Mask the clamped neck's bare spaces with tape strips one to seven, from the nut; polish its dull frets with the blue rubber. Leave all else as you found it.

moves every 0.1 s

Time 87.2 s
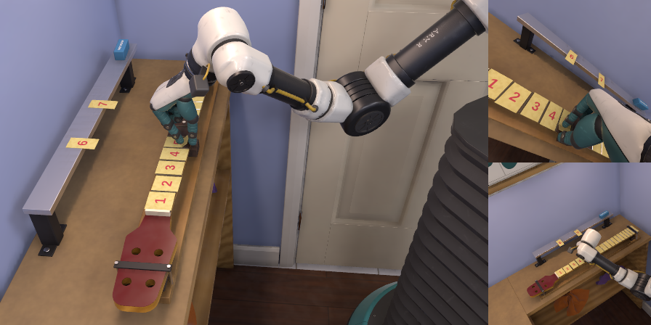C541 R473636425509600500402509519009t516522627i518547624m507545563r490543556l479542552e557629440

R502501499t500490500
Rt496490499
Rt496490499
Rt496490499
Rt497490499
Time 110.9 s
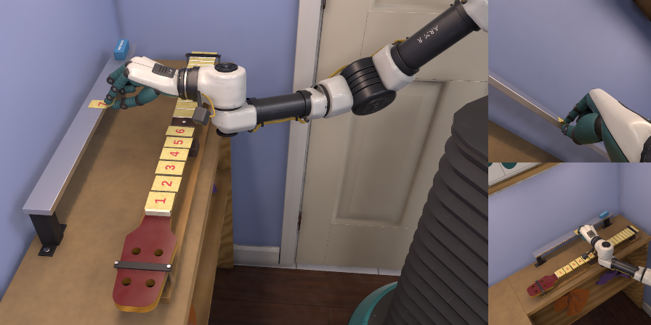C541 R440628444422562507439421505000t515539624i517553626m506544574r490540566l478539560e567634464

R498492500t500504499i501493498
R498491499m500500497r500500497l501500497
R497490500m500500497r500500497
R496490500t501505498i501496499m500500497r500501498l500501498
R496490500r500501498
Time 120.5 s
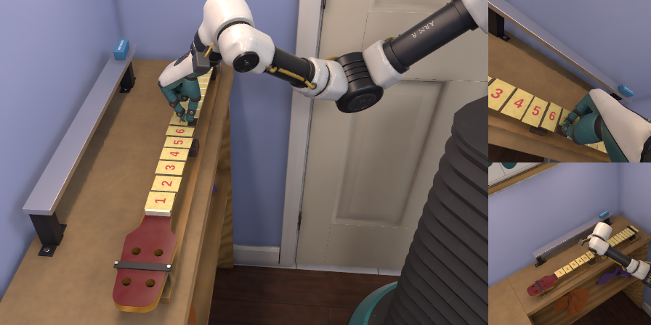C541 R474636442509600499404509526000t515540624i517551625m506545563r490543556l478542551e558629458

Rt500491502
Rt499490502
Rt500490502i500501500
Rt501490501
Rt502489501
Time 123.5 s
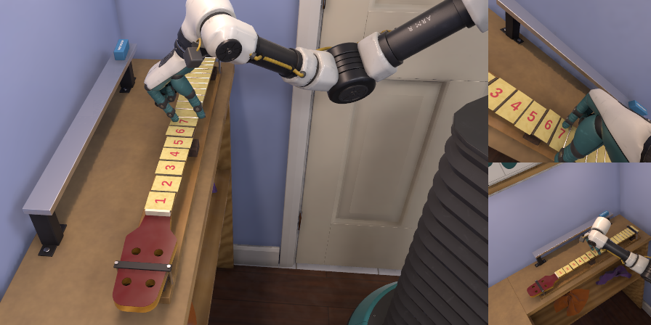C541 R468637442512599499401512508035t509495624i518545623m506545563r490543556l479542551e554624460

R501501500
R502497500
R502491500
R502483499
R503481499
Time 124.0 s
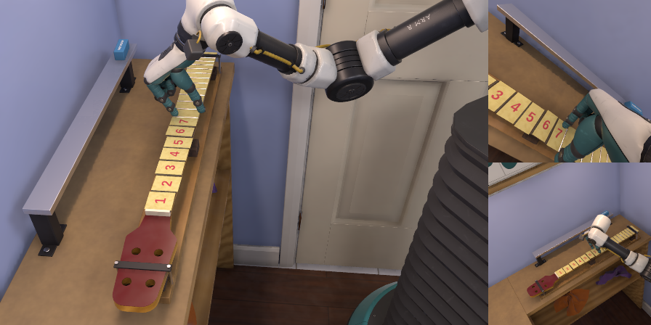C541 R469632442512599499401512508035t509495624i518545624m506545563r490543556l479542551e553623460

R503487499
hold
R501499499
hold
R501500500
Ri499507503m500500501
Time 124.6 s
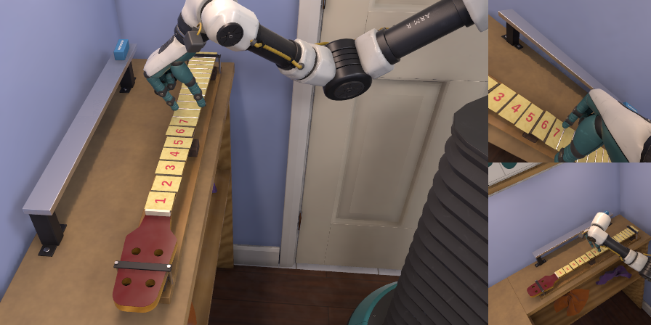C541 R469630442512599499401512508035t509495624i518545624m506545563r490543556l479542551e552622460

Rt501498500i499520505m500497511r500500501
Rt504496500i501539505m499507540r500499502l500499501
Rt505494499i504543501m499532557r500497504
Rt505495499i506534498m500557548r500499505l501498505
Ri505523496m501549523r500499504l500499504
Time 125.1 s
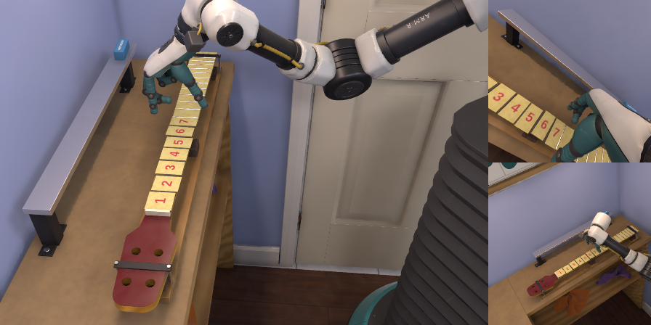C541 R469630443512599499401512508077t514489623i520592628m506571621r490540560l479541553e552622460

Ri503514496l500499506
Rm500515500r500500502l500499504
Rr500500502
R499496505500500501500t500511501i501490500m500490499r500500503
R496490514500500503500m500490499
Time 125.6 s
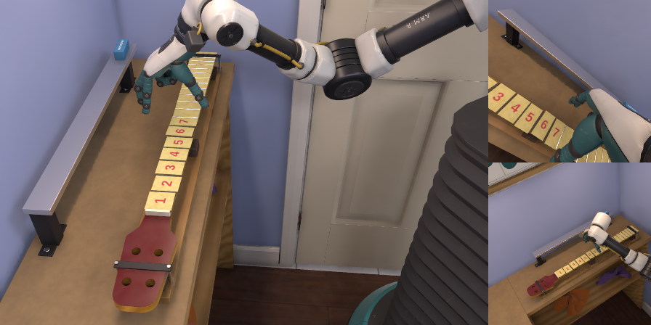C541 R469629443512599499401512508096t515490624i523601626m506602626r490540564l479539559e552622461

R492483525501499506500t500515501i500490500m500490500
R488479534501498507500t500512500i500491499m500488500
R484478539500498508500t500513500i500489500m500488500
R482480541500499508500t500512500i500489500m500488500
R480484541500499508500t500511500i500488500m500488500
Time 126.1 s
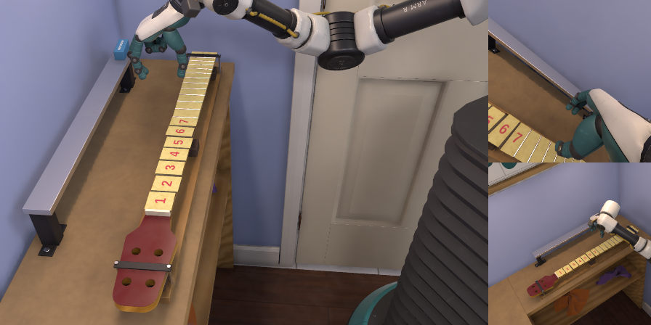C541 R462621458502600500400502506059t515510624i524584625m506583625r490540566l479539559e552613476

R478487541501498508500t500510500i500488500m500489500
R476490541501498509500t500509500i500495500m500494500
R475492541500498509500t500502500i500496500m500497500
R473495540500499509500t500503500i500498500
R472498539500499509500t500505499i500495499m500495499
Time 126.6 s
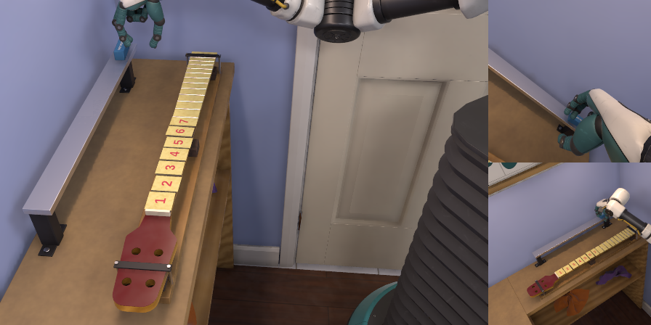C541 R449615479488599500401488503035t515521625i524572626m506572626r490540566l479539559e551604486

R474501534501499508500t500502500i500499500m500499500
R480502527501499506500
R487503515501499504500
R495502505
hold
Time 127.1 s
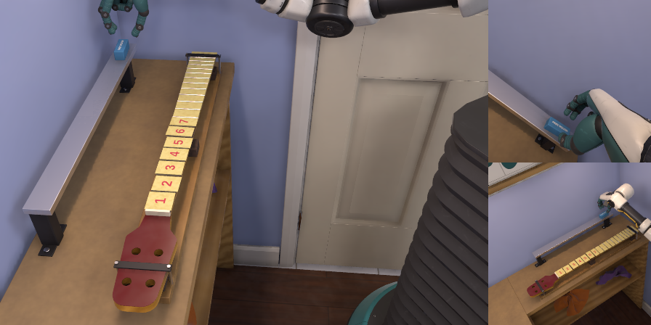C541 R438615493478598500402478501032t515523624i524570625m506570626r490540566l479539559e548600483

hold
R501500500
hold
R500502500500500501500
R498506500
R496511501
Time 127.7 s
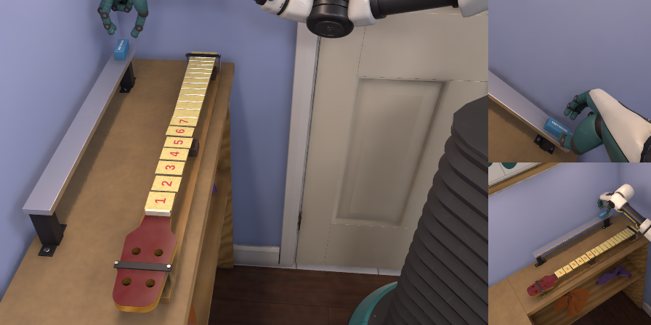C541 R438616493477597501403477501032t515523624i524570625m506570626r490540566l479539559e548600483

R495514501
R495516500
R496517500
R498516500
R500511500
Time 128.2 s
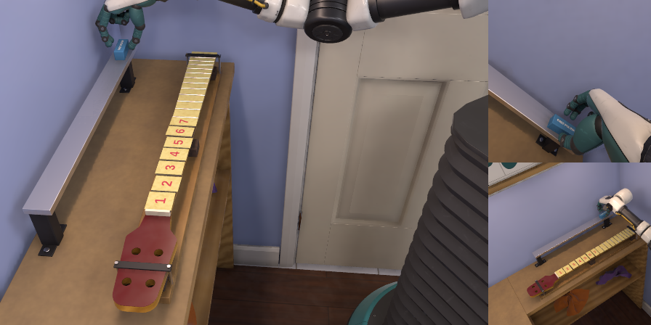C541 R435623494477597500403477501032t515523624i524570625m506570626r490540566l479539559e546601479

R501507500
hold
hold
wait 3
R502500499
hold
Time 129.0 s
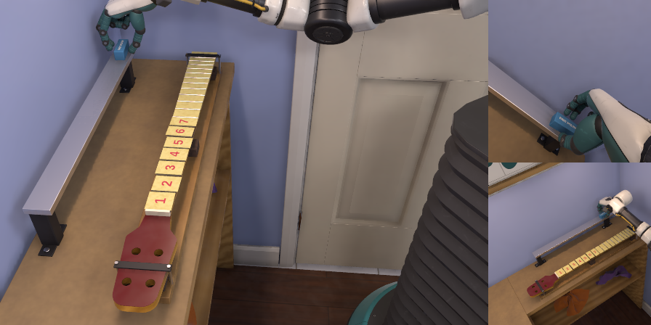C541 R435626494477597501403477501032t515523624i524570625m506570626r490540566l479539559e546602479

hold
hold
Rt500505500i500495500m500495500
hold
Rt500505500i500494500m500494500
Rt500505500i500494500m500494500
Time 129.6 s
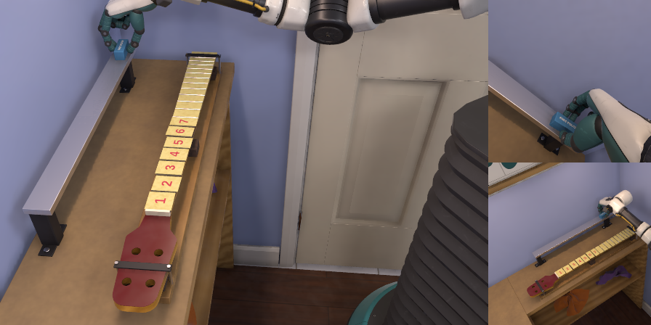C541 R435626494477597501403477501022t515528625i524565626m506565626r490540566l479539559e546602479

Ri500494500m500494500
Rt500501499i500499499m500499499
Rt501509497i499496498m500496497r500500499l500500499
Rt502517495i499494498m500493497r500500497l500500498
Rt502521493i499491497m500491496l501500497
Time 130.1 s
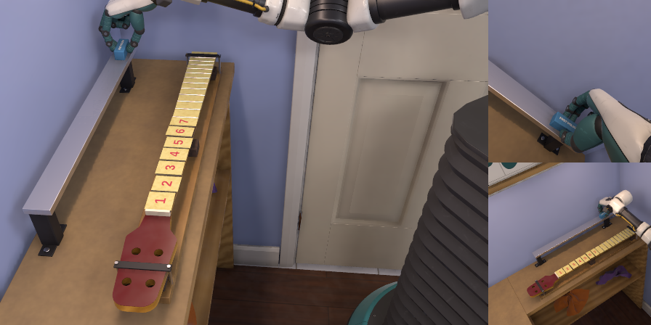C541 R435626494477597501403477501018t515530624i524563625m506563625r490540564l479539558e546602479

Rr500500497
R502496498i498490497m500490496r500500497l501501497
R504490496
R509484488r499500497l500500498
R516480474500501500500r499500497l500500498
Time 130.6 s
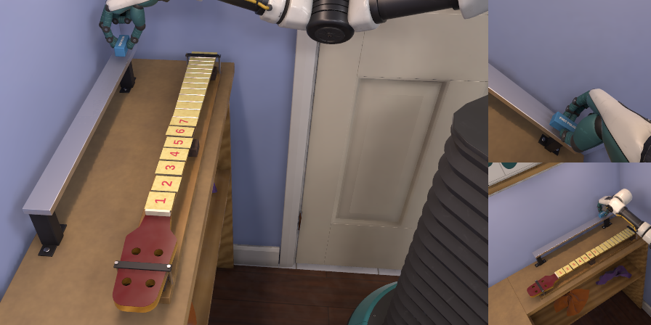C541 R437621491477597501403477501017t515530624i523562625m507562625r490540560l479540554e547602481

R522482463500502500500
R524486458
R525492456500501500500r500501498l500501498
R525496456499501500500
R525499455499501500500
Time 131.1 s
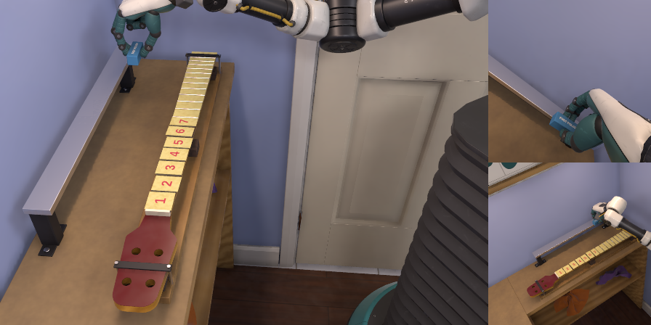C541 R449616470476597501403476504017t515530624i523562625m507562625r490541557l478541552e554610484

R525501456500501499500
R525504456500501499500r500502499l500501499
R525506457
R526509457499501500500
R527512458500502500500
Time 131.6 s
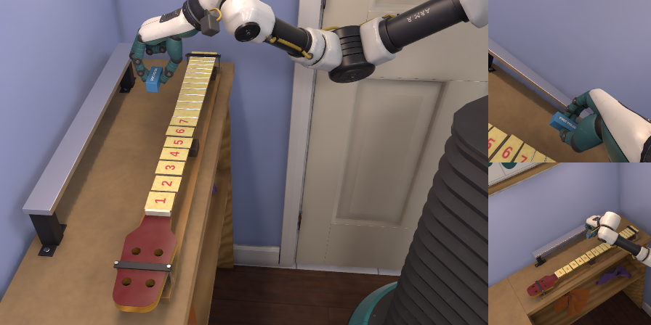C541 R461619448476597501403476506017t515530624i523562625m507562625r490543556l478542551e557622474

R527517460
R526522463500501499500
R523525472500501499500
R517524482
R510518492
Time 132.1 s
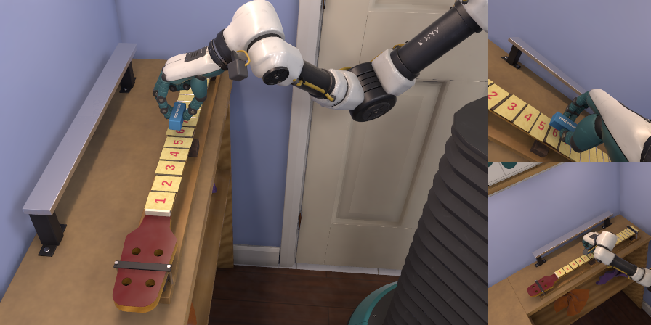C541 R472629434477597502403477508017t515530624i523562625m507562625r490543556l478542551e566635459

R505509497
hold
hold
hold
R500506498499501496500
R500511498499501492500
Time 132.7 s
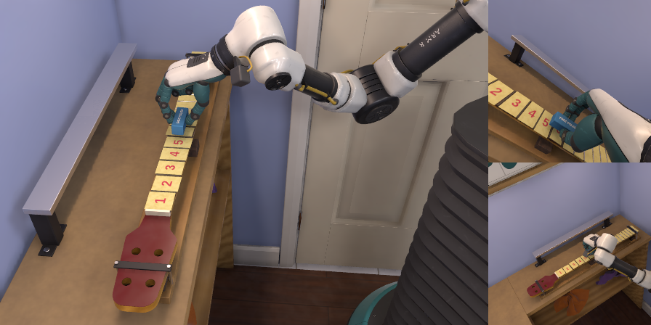C541 R473631434479598502403479509017t515530624i523562625m507562625r490543556l478542551e567636458

R501511498499500493500
R504508499
R512505498
R516503498
R504503499
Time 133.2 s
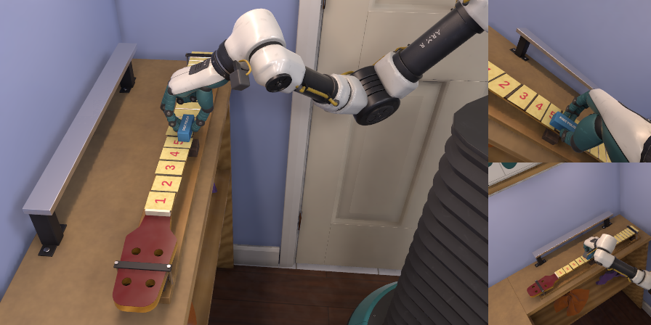C541 R476634433484599501402484509017t515531624i523562625m507562625r490543556l478542551e568636458

R488503501
R477503502
R477503502
R494503500
R513503498
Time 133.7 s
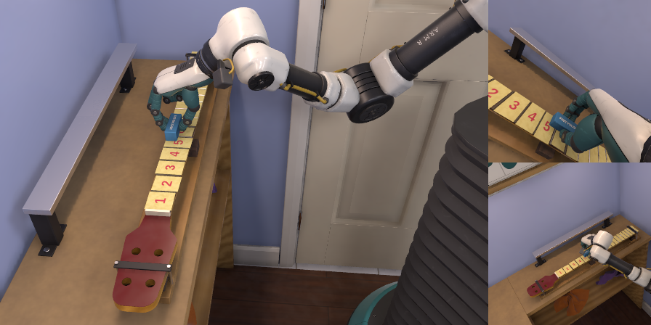C541 R469634434485599501402485509017t515530624i523562625m507562625r490543556l478542551e564634456

R524503497
R524503497
R508503499500500499500
R489503501
R477503502
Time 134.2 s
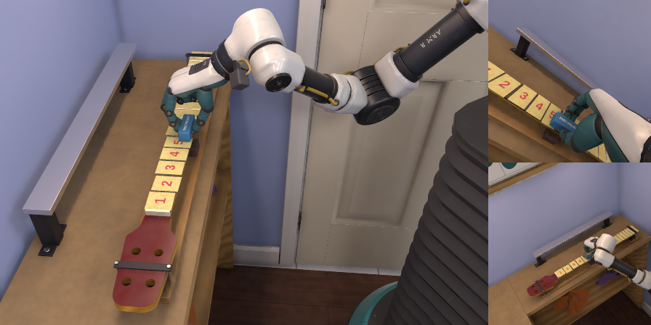C541 R474634433485599501402485509017t515530624i523562625m507562625r490543556l478542551e567635457

R477503502
R494503500
R513503498
R524503497
R525503497
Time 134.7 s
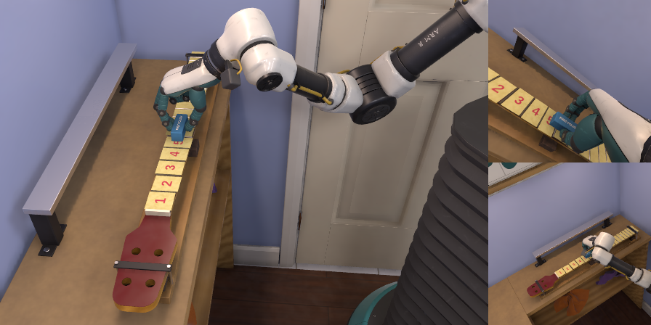C541 R473634433485599501402485509017t515530624i523562625m507562625r490543556l478542551e566635457

R508503499500500499500
R489503501
R477503502
R477503502
R494503500i500492497m499492497
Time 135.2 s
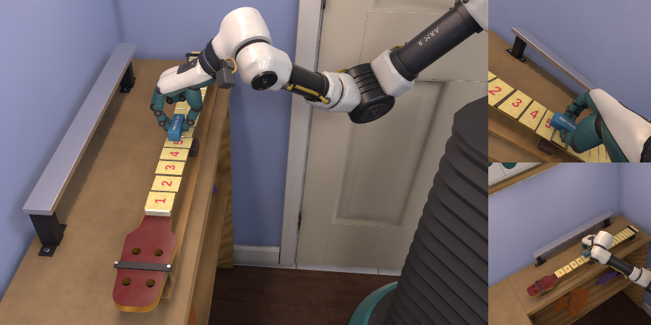C541 R469635434486599501401486509017t515530624i523562625m507561625r490543556l478542551e563633456

R513503498
R524503497
R525503497
R508503499500500499500
R489503501
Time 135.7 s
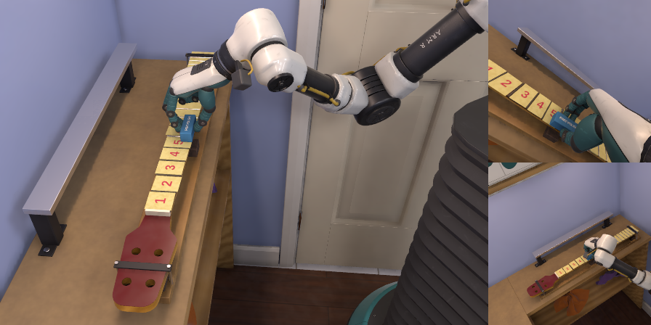C541 R476635433486599501401486509017t515530624i525562625m507562625r490543556l478542551e567636458

R477503502
R477503502
R494503500
R513503498
R524503497
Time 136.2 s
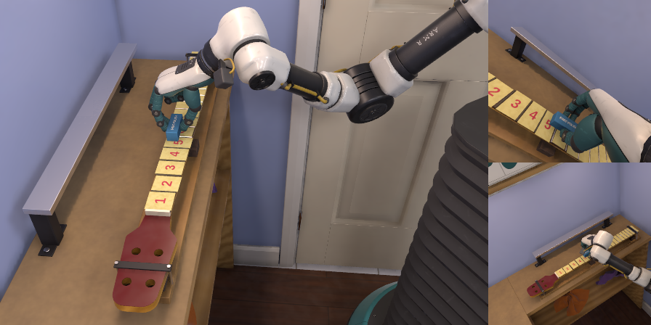C541 R471635434486599501401486509017t515531624i525562625m507563625r490543556l478542551e564634456

R527503497500500499500
R518503498
R508503499
hold
hold
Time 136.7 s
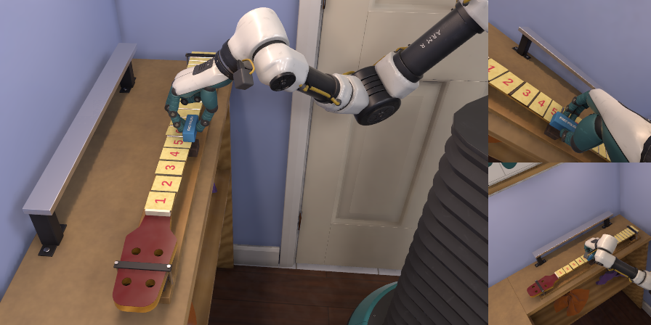C541 R477635433487599501401487509017t515531624i525562625m507563625r490543556l478542551e568636458

R492503500
R482503501
R475503502
R477503502
R494503501
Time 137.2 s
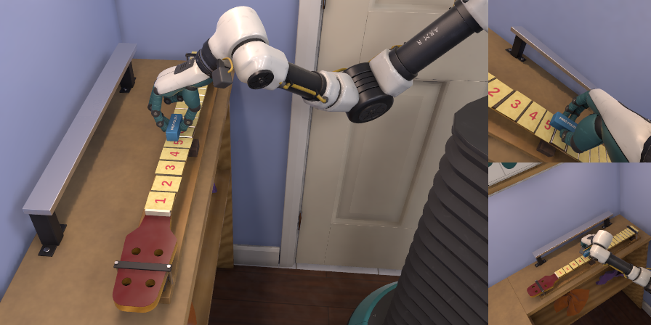C541 R469635434487599500401487509017t515530624i525562625m507562625r490543556l478542551e563633456

R512503499
R524503498
R525503497
R508503498500500499500
R489503500
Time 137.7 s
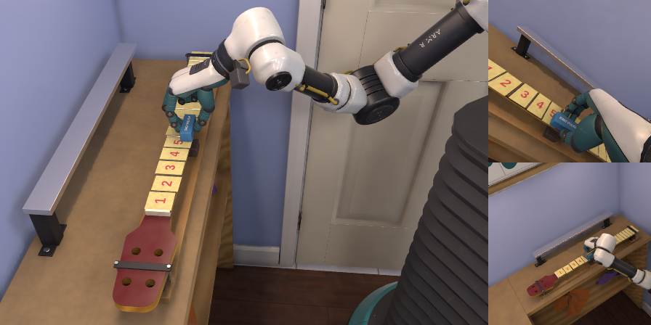C541 R475635433487599501401487509017t515530624i525562625m507562625r490543556l478542551e567636458

R477503501
R477503502t503519495
R494503501
R513503499
R524503497
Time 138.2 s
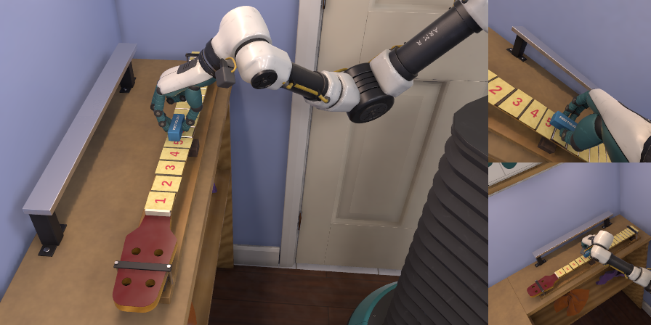C541 R471635434487599500401487509017t516531624i525563625m507563625r490543556l478542551e564634457

R524503497501500499500i498490497m499489496
R508503499
R489503501500500499500
R477503502
R477503502
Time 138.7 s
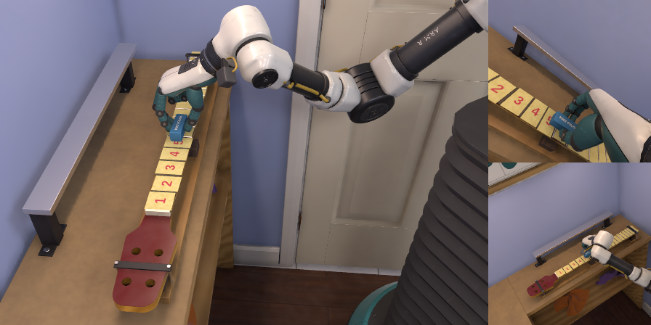C541 R470635434488599501401488509017t516530625i524562625m506562625r490543556l478542551e564634456

R494503500
R513503498
R525503497
R525503497
R508504499500500499500
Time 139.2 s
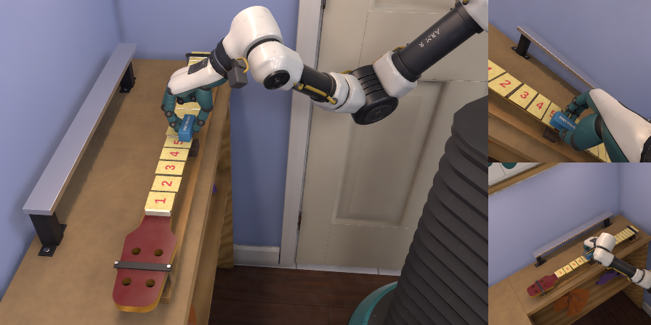C541 R476634433488599501401488509017t516531624i524563625m506562625r490543556l478542551e566635457

R488504501
R477503502
R477503502t501520493m499492496
R494503500
R513503498
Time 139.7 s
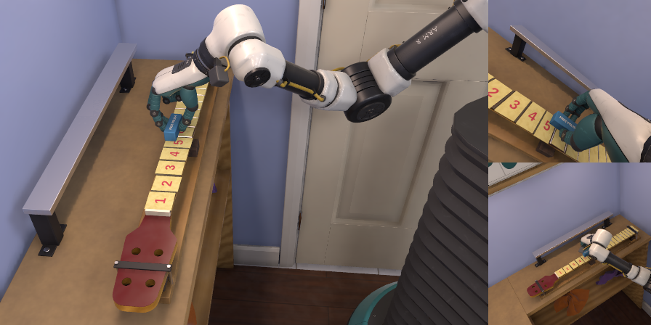C541 R470635434489599501401489509017t516531624i524563625m505562625r490543556l478542551e562632455

R524503497
R526503497
R518503498
R509503499t501518494m500491497
hold
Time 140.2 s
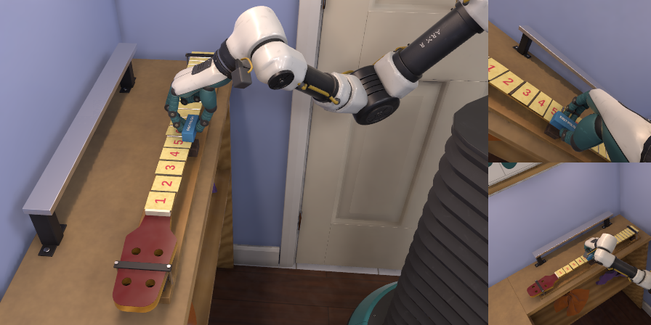C541 R477635433488599501401488509017t516531624i524563625m505563625r490543556l478542551e567636458

hold
R500498495
R498493490
R493491480
R489494471
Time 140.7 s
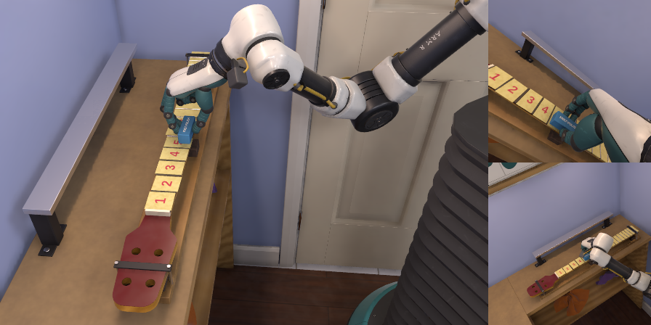C541 R475632428489599500401489509017t516531624i524563625m506563625r490543556l478542551e565635451

R487500464
R487505465
R493508477
R501508491500500500500
R512506498
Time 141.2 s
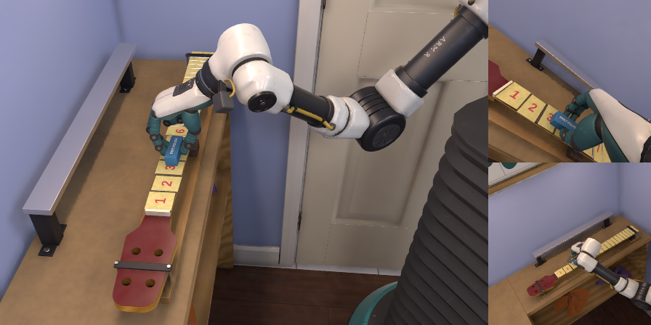C541 R472635416489599501401489509017t516531624i524563625m506563625r490543556l478542551e564634435

R516503499
R505503499
R488503501
R477503502
R477503502t500519494
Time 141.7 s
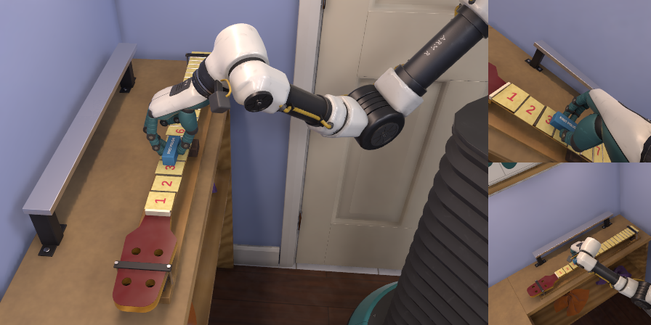C541 R469635417489599501401489509017t516530624i524562625m506562625r490543556l478542551e563633435

R494503500
R513503499
R525503498
R525503497
R509503499
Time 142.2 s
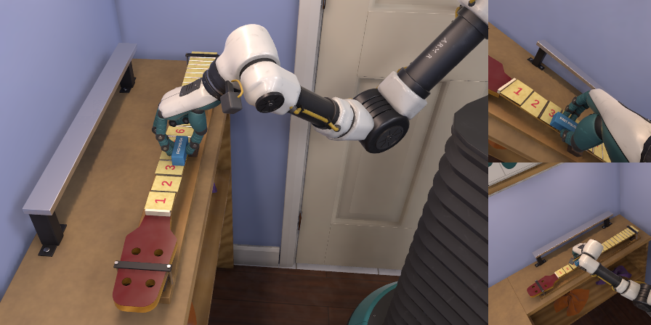C541 R474635416489599501401489509017t514531624i524562625m506563625r490543556l478542551e565635435

R489503501
R477502502
R477502502
R494503500
R514503499500500500500t503519494
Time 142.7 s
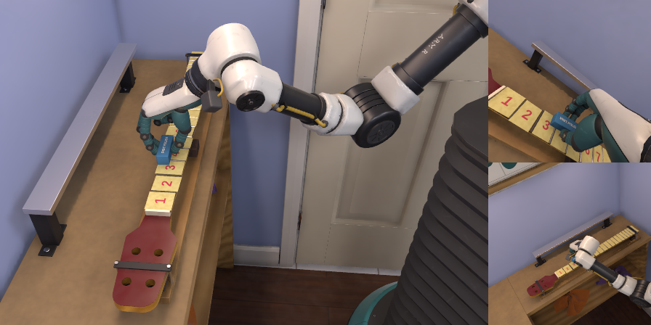C541 R468635417489599501401489509017t514531624i524562625m506563625r490543556l478542551e561632435

R526503497
R525503497
R508503499500500499500
R489503501
R478502502
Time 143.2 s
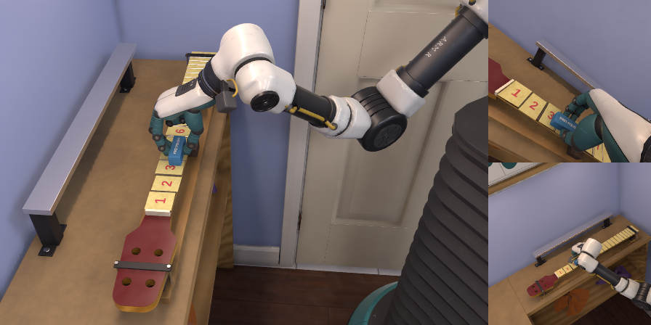C541 R471635416490599501401490509017t515530624i524562625m506562625r490543556l478542551e564634435

R478503502
R494503500
R514503498
R525503497
R525503498
